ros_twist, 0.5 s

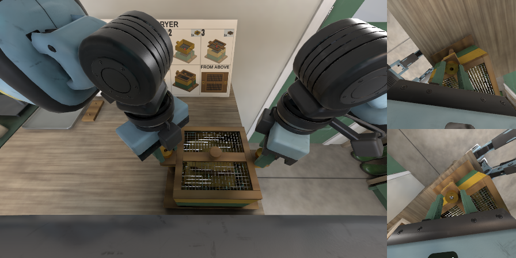R 346 -161 161, 0 0 -100, -89 45 0, 42. L 348 62 166, 0 0 -100, 74 -67 0, 29. Base. Head 0 54. Camera 204 0 449, 59 0 -81, 0 -100 0

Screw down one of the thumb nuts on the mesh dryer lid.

right_twist: {linear: {x: 0.001, y: 0.000, z: -0.006}, angular: {x: 0.00, y: 0.00, z: 0.00}}
right_gripper: {position: 0.042}
left_twist: {linear: {x: 0.002, y: 0.000, z: -0.012}, angular: {x: 0.00, y: 0.00, z: 0.00}}
left_gripper: {position: 0.000}
cmd_vel: {linear: {x: 0.000, y: 0.000}, angular: {z: 0.000}}
head: {pan: 0.00, tilt: 0.00}
